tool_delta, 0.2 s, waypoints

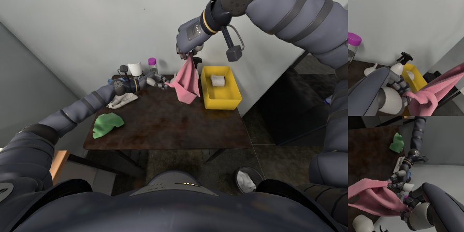R 60 240 424, 15 75 64, -97 25 -6, 0, tips 17 43 122, 21 58 125, 4 54 124, -12 52 122, -28 54 110. L -37 404 446, 94 26 -21, -22 0 -98, 0, tips 14 -42 122, 22 -57 125, 4 -56 124, -13 -52 122, -28 -54 109. Base. Head 0 57. Camera 1300, 0 84 54, 100 0 0

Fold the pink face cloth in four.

R500500500t500508497i499493497m500498499r500500500l500500500 L497501494502502500503t502508501i499495500m500493501r500492500l500490500 B500500500
